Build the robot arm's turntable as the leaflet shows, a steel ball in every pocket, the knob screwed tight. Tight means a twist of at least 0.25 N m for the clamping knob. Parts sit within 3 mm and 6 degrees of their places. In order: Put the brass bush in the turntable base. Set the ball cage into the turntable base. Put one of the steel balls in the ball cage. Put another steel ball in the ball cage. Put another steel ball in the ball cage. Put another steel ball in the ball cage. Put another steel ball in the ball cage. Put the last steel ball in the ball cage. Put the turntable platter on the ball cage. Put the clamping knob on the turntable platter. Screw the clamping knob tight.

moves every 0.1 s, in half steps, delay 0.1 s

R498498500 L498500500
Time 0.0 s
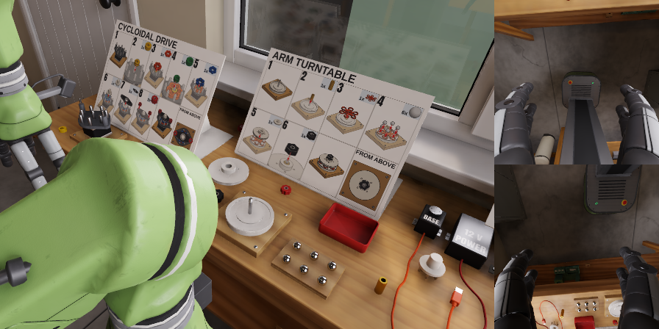C538 R485600286500600499425501566126t518426647i518574647m482574647r482426647e419563257 L424593359501600500575500434126t518574647i518426647m482426647r482574647e357556328

B503500500
B510500500
R500500500 B520500500
B530500500
B539500500
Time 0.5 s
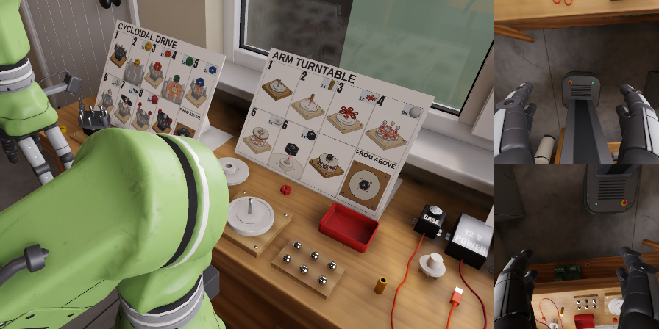C538 R489599291501600500425501566126t518426647i518574647m482574647r482426647e424563263 L427592363501600501575500434126t518574647i518426647m482426647r482574647e362556334

B547500500
L503502504 B553500500
B556500500
B558500500
B559500500
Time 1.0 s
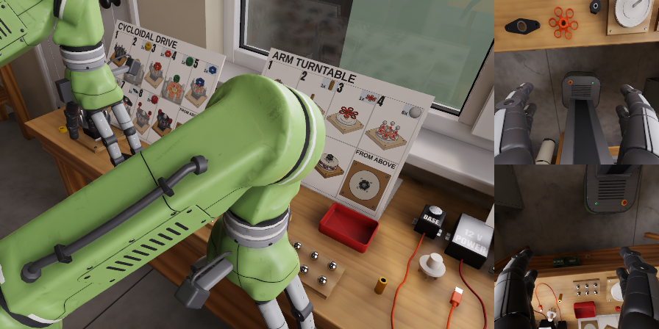C538 R509600313500600499425501566126t518426647i518574647m482574647r482426647e442563284 L447593385501600500575500434126t518574647i518426647m482426647r482574647e380556354

B557500500
B553500500
B548500499
B541500499
B534500500
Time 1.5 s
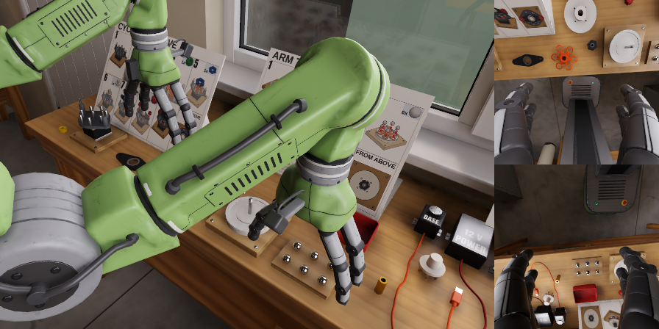C538 R527600333500600499425501567126t518426647i518574647m482574647r482426647e460563303 L465593405500600500575500434126t518574647i518426647m482426647r482574647e398556374

L495496495 B524500500
B513500500
hold
hold
hold
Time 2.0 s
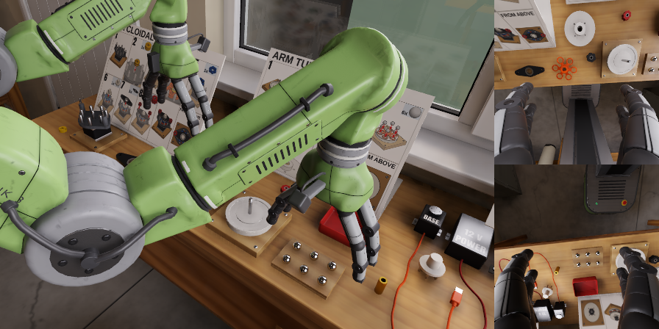C538 R530600337500600499425501567126t518426647i518574647m482574647r482426647e464563308 L469593409501600500575500434126t518574647i518426647m482426647r482574647e402556379

hold
hold
hold
hold
hold
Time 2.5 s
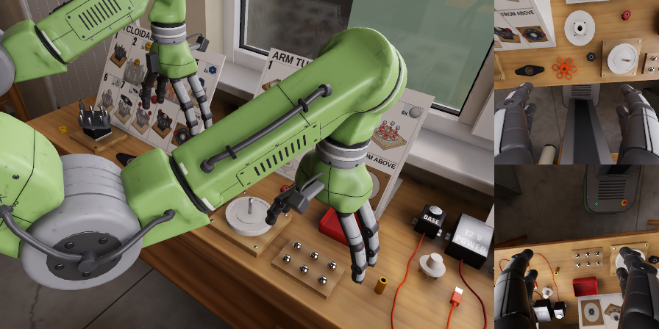C538 R531600338500600499425501567126t518426647i518574647m482574647r482426647e464563308 L469593410500600500575500434126t518574647i518426647m482426647r482574647e402556379

hold
hold
hold
hold
hold
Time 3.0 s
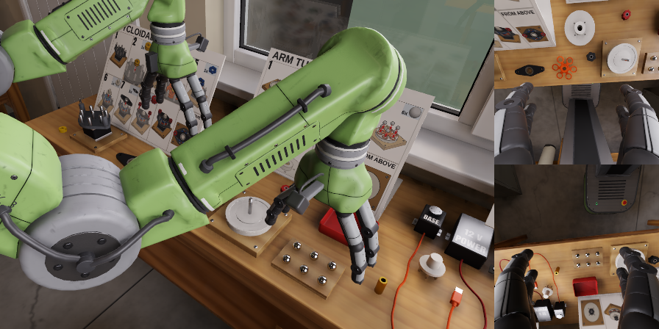C538 R530600337500600499425501567126t518426647i518574647m482574647r482426647e464563308 L469593409501600500575500434126t518574647i518426647m482426647r482574647e402556379

hold
hold
hold
hold
hold
R502500500t500502500i500498500m500498500r500502500
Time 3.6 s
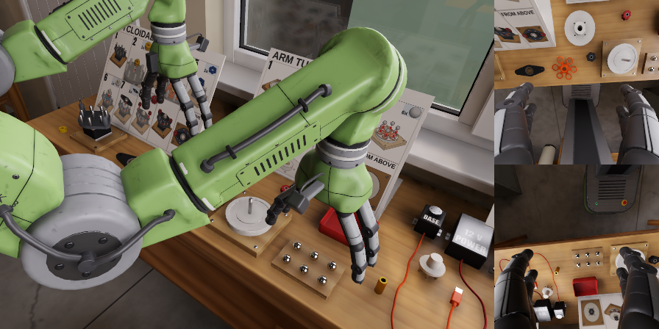C538 R530600337500600499425501567126t518426647i518574647m482574647r482426647e464563308 L469593409501600500575500434126t518574647i518426647m482426647r482574647e402556379

R504502502t500508500i500492500m500492500r500508500
R510504503t500512500i500488500m500488500r500512500
R516508504t500511500i500489500m500489500r500511500e511498505
R521510507t500508499i500489499m500489499r500511499e517494508
R525510509t500506500i500489500m500489500r500511500e521496509
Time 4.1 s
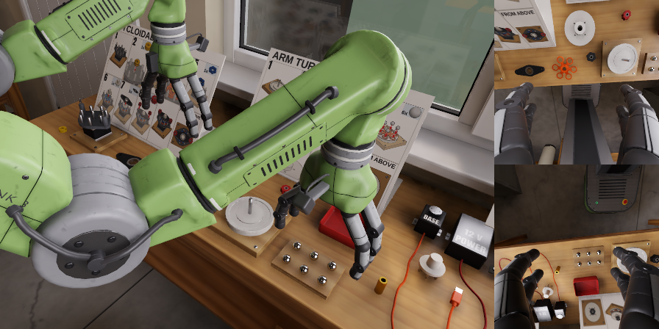C538 R533601338500600499425500567106t518439647i518561647m482561647r482439647e467563310 L469593409501600500575500434126t518574647i518426647m482426647r482574647e402555379

R529512512t500505500i500489500m500489500r500511500e525502511
R533514514t500506500i500488500m500488500r500512500e529508512
R537518514t500507500i500489500m500489500r500511500e533508514
R541518515t500508500i500489500m500489500r500511500
R542518515t500509500i500488500m500488500r500512500
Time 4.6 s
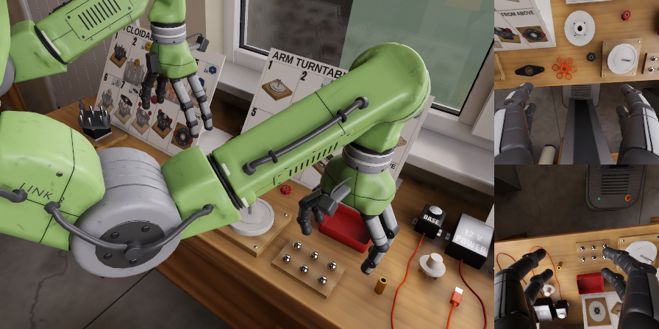C538 R542606342499600499425500567080t518448647i518544647m482544647r482456647e476564313 L469593409501600500575500434126t518574647i518426647m482426647r482574647e402556379

R542520515t500509500i500488500m500488500r500512500
R544520515t500509500i500488500m500488500r500512500
R546520516t500508500i500494500m500494500r500506500
R546520518t500511500i500495500m500495500r500505500
R546520518t500512500i500496500m500496500r500504500
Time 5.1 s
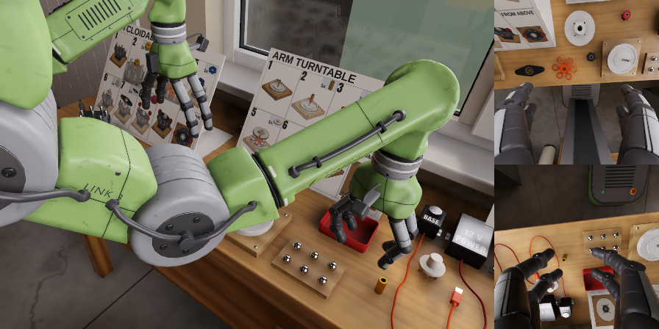C538 R555611346499600499425500567052t518462647i518530647m482530647r482470647e487565318 L469593409501600500575500434126t518574647i518426647m482426647r482574647e402556379

R546520516t500502500i500497500m500497500r500503500
R544522515t500508498i500484496m500484496r500516496
R541524515t500503500i500499500m500499500r500501500
R535526514t500506499i500493498m500493498r500507498
R527530509t500501501i500506502m500506502r500494502
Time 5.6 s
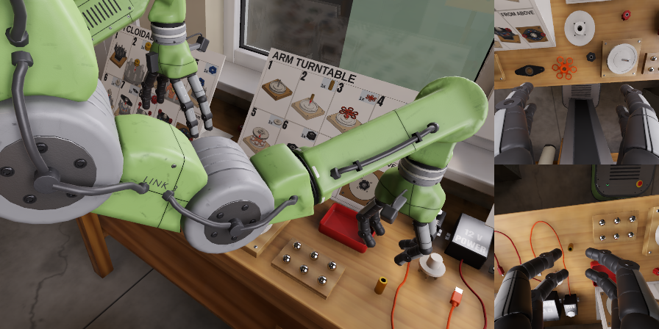C538 R567618351499600499425500566032t518473646i518521646m482521646r482479646e497565322 L469593409501600500575500434126t518574647i518426647m482426647r482574647e402556379

R517534506
R509534505i500505501m500505501r500495501
R505530505
R504526502
R500520502
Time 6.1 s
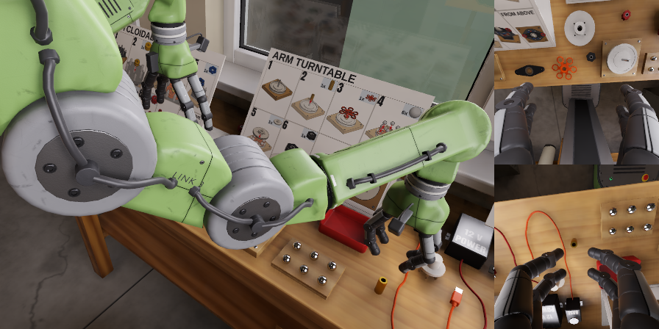C538 R571627353500600499425500567036t518473647i518526647m482526647r482474647e500566323 L469593409501600500575500434126t518574647i518426647m482426647r482574647e402556379

R500514500
R500508500
R498504500
hold
hold
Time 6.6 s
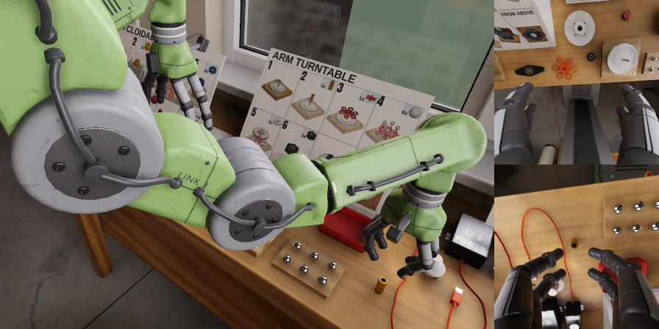C538 R572630353500600499425500567036t518473647i518526647m482526647r482474647e500567324 L469593409501600500575500434126t518574647i518426647m482426647r482574647e402556379

hold
hold
R496496500
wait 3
R498502498t500505500i500495500m500495500r500505500
R500506498
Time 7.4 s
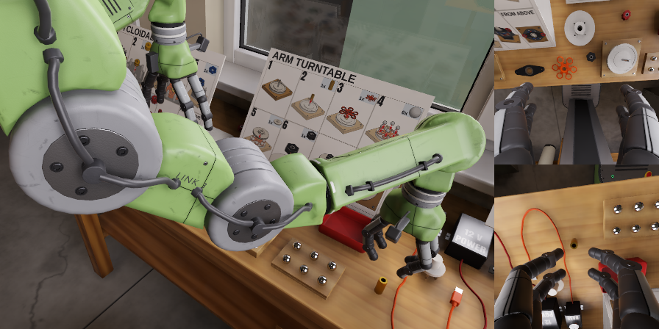C538 R571630353500600499425501567036t518474647i518526647m482526647r482474647e500567323 L469593409501600500575500434126t518574647i518426647m482426647r482574647e402556379

R500514498t500504499i500495499m500495499r500505499
R502518500t500512496i500483494m500483494r500517494
R502524500t500501500i500499500m500499500r500501500
R504526498
R500530498500498498500i500508503m500508503r500492503
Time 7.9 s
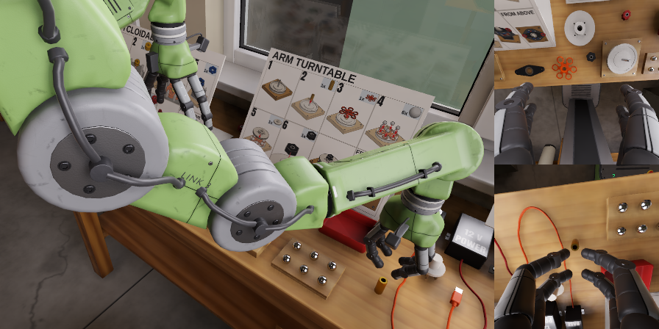C538 R572635353500600499425500566016t518483645i518515644m482515644r482485644e502567324 L469593409501600500575500434126t518574647i518426647m482426647r482574647e402556379

R500528500
R498524500
R498520500
R496516500
R498510500
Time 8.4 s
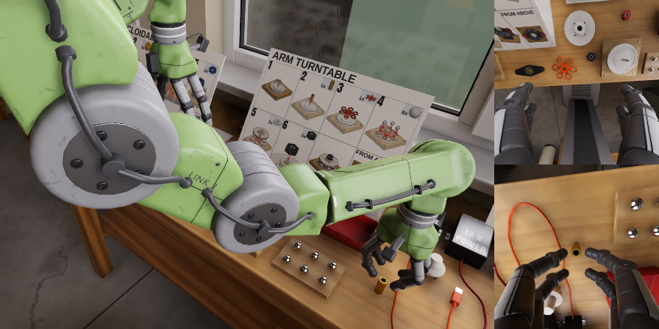C538 R573642353500600499425501566026t518479647i518521646m482521646r482479646e502568324 L469593409501600500575500434126t518574647i518426647m482426647r482574647e402556379

R498504500
hold
hold
Rt500503500i500498500m500498500r500502500
Rt500505500i500495500m500495500r500505500
hold
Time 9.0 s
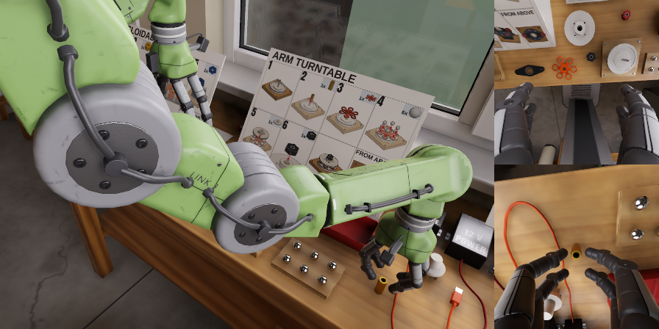C538 R573643353501600499425501566022t518482647i518519647m482519647r482481647e502568324 L469593409501600500575500434126t518574647i518426647m482426647r482574647e402556379

Rt500505500i500495500m500495500r500505500
Rt500505500i500495500m500495500r500505500
Rt500505500i500495500m500495500r500505500
Rt500499500i500499500m500495500r500505500
Rt500499500m500495500r500505500
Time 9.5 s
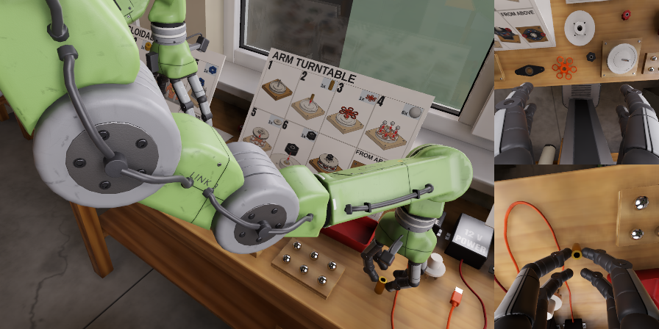C538 R573643353501600499425501566013t518486647i518515647m482512647r482488647e502568324 L469593409501600500575500434126t518574647i518426647m482426647r482574647e402556379

Ri500500499m500495500r500505500
Rm500495500r500505500
Rm500495500r500505500
Rt500505498i500495498m500496498r500504498
Rt500509497i500488496m500491495r500509495
Rt500513495i500482493m500485492r500515492
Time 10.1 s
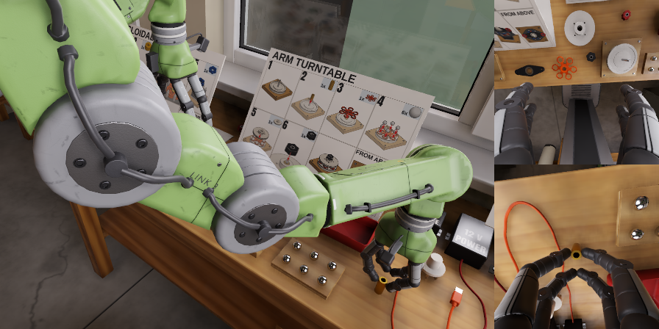C538 R573643353501600499425501566013t518486647i518515646m482507647r482493647e502568324 L469593409501600500575500434126t518574647i518426647m482426647r482574647e402556379

hold
Ri500483493m500486493r500514493
hold
hold
R498492500
R498486500
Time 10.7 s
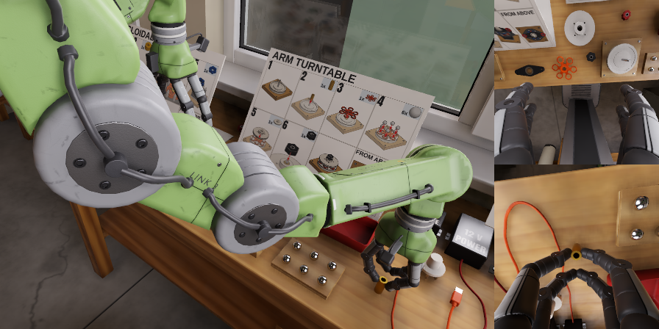C538 R573643353501600499425501566011t518487647i518513646m482506646r482494646e502568324 L469593409501600500575500434126t518574647i518426647m482426647r482574647e402556379

R498476500
R496468502
R494458501
R489452505
R478450513
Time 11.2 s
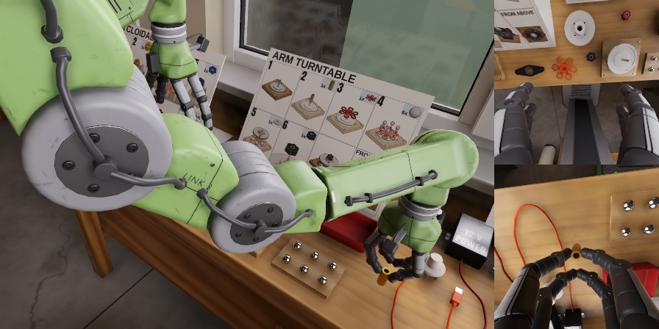C538 R572634353501600499425501566011t518487647i518513646m482506646r482494646e500568324 L469593409501600500575500434126t518574647i518426647m482426647r482574647e402556379

R461454523
R446464532
R439474539
R432480542
R428480546
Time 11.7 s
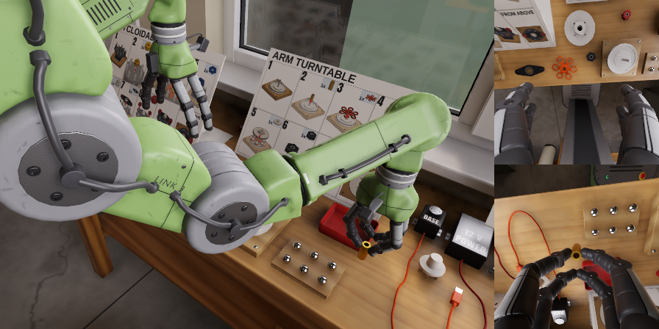C538 R559625362501600499425501566011t518487647i518513646m482506646r482494646e491569324 L469593409500600500575500434126t518574647i518426647m482426647r482574647e402556379

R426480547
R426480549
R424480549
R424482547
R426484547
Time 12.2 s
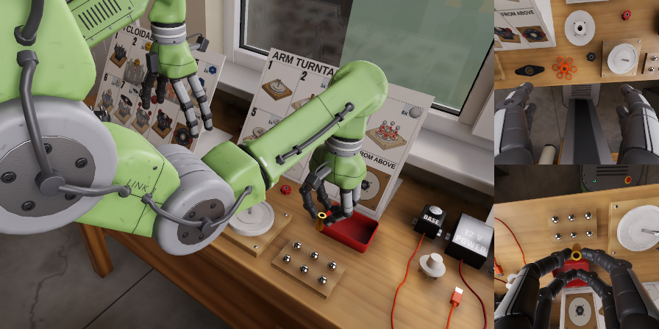C538 R539620374501600499425502566011t518487647i518513646m482506646r482494646e482570324 L469593409501600500575500434126t518574647i518426647m482426647r482574647e402556379

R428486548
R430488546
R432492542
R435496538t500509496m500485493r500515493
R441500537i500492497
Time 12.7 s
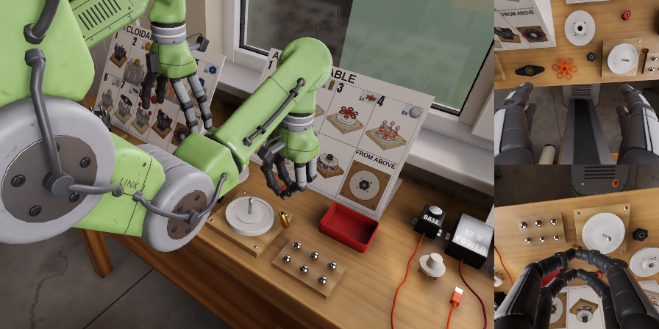C538 R521618386501600499425502566000t518493644i518505643m482505646r482495646e477570325 L469593409501600500575500434126t518574647i518426647m482426647r482574647e402556379

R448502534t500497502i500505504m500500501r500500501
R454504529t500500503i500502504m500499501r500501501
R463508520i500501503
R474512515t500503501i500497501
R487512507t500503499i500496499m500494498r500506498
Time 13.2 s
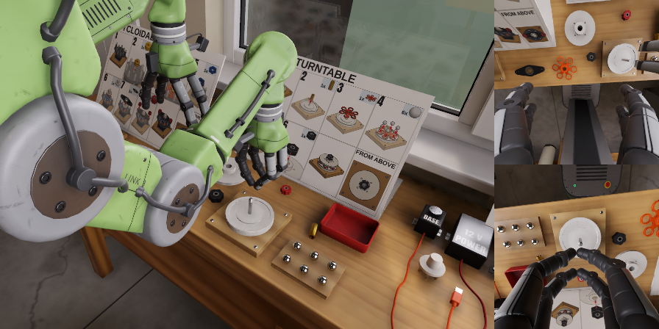C538 R511620393501600499425501566000t518493647i518507647m482507647r482493647e475571326 L469593409501600500575500434126t518574647i518426647m482426647r482574647e402556379

R496504502t500507496i500489495m500487494r500513494
Rt500508496i500488494m500486494r500514494
Rt500504498i500495497m500493497r500507497
Rt500503499i500496498
R498500498500498500500t500501499i500498499m500496498r500504498
R500500498500492500500t500491500i500507500m500507499r500493499
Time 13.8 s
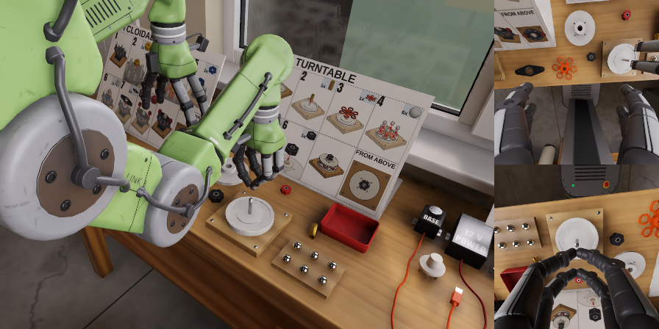C538 R510621394501600499425501566000t518494646i518506646m482506647r482494647e475571326 L469593409501600500575500434126t518574647i518426647m482426647r482574647e402556379

R502500498500486500500t500480501i500519501m500520500r500480500
R506500497500478500500t500477501i500523501m500524500r500476500
R508500497500472500500t500484500i500519500
R511500495500468500500
R513502495500464500500
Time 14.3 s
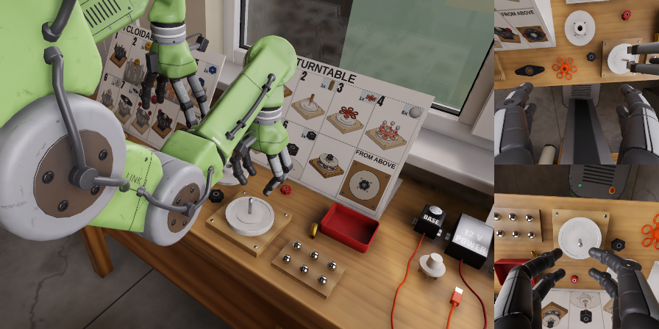C538 R512621393501600499413501549043t518470647i518529647m482529647r482471647e476571327 L469593409501600500575500434126t518574647i518426647m482426647r482574647e402556379

R515504494500462500500i500501500m500501500r500499500
R519504494500462500500
R521504492500464498500
R521504492500464498500
R521504492500462500500
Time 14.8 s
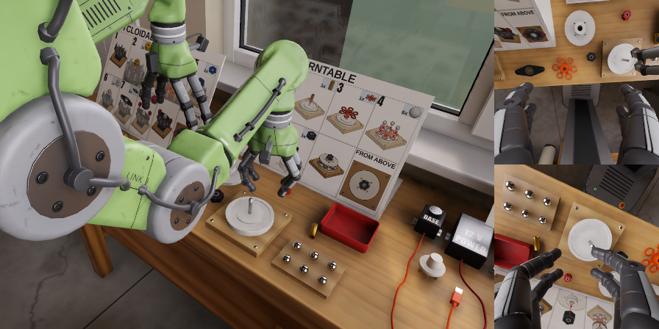C538 R518623392501600499401501517044t518470647i518530647m482531647r482470647e477570327 L469593409501600500575500434126t518574647i518426647m482426647r482574647e402556379

R525504493500462500500
R525506491500464500500
R525506491500464500500
R526506489500462500500
R527504489500462500500
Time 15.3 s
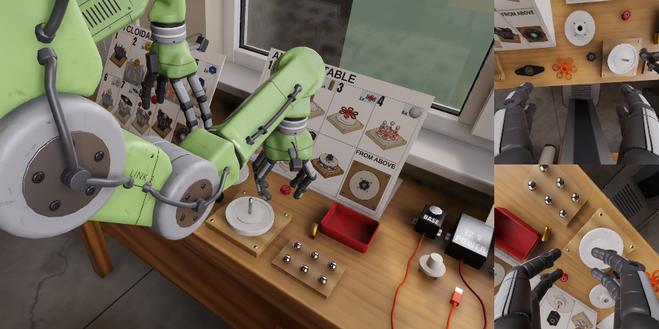C538 R525624390500600499402500482044t518470647i518530647m482531647r482470647e480569328 L469593409501600500575500434126t518574647i518426647m482426647r482574647e402556379

R527506489500464498500
R529506491502464498500
R527506491500462500500
R527506491500462500500
R527508491500464500500
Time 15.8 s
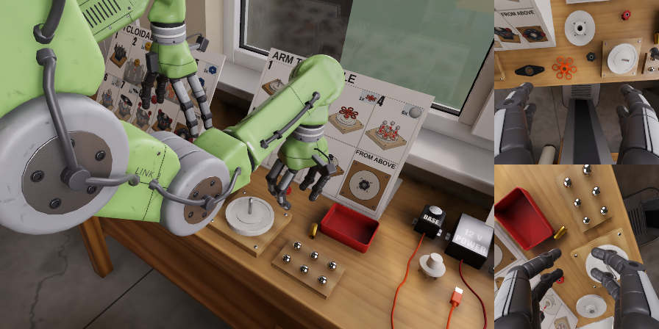C538 R533626388500600500413500450044t518470647i518530647m482531647r482470647e483568329 L469593409501600500575500434126t518574647i518426647m482426647r482574647e402556379

R525510493500464498500
R523512493500462498500
R519516492500462500500
R513520493500464500500
R508522497500464498500
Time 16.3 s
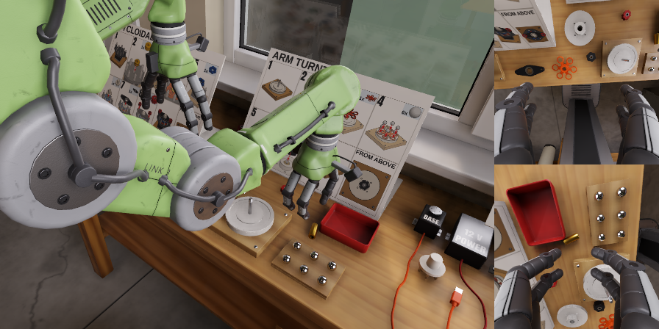C538 R539630386500600500435500424044t518470647i518530647m482531647r482470647e486567330 L469593409501600500575500434126t518574647i518426647m482426647r482574647e402556379

R502522498500464498500
R500520498502464500500
R498520498502468500500
R498518498500474500500
R498516500500480500500
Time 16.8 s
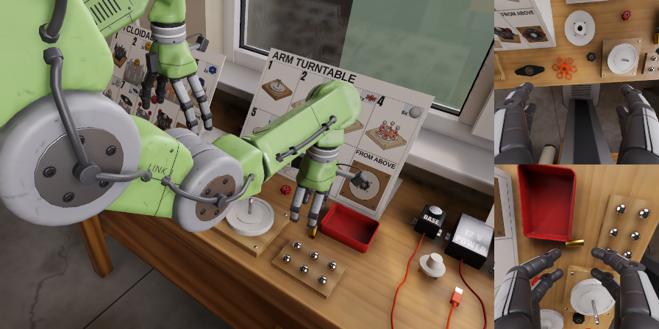C538 R539636386500600500460500408044t518470647i518530647m482531647r482470647e486568330 L469593409501600500575500434126t518574647i518426647m482426647r482574647e402556379

R500512500500488498500
R498510498500494498500
R498508498
hold
R498502500
